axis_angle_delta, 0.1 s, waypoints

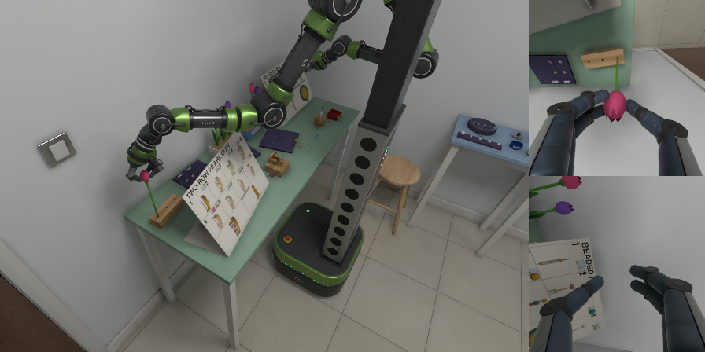R 381 -211 385, 98 2 -18, 18 0 98, 36, tips 0 -27 145, 12 26 147, -12 26 147. L 457 716 271, 29 -4 -96, 12 99 -1, 21, tips 0 19 144, 12 -18 146, -12 -20 146. Base. Camera -267 1138 983, 38 -62 -68, -84 -54 3

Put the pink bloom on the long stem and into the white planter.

right position: 0.0 0.0 0.0; gripper: 3.6; thumb: 0.0 0.0 0.0; index: 0.0 0.0 0.0; middle: 0.0 0.0 0.0
left position: 0.6 -0.4 -1.1; gripper: 0.5; thumb: 0.0 -1.7 -0.7; index: 0.0 1.4 -0.5; middle: 0.0 1.9 -0.8
base: 0.1 0.0 0.0
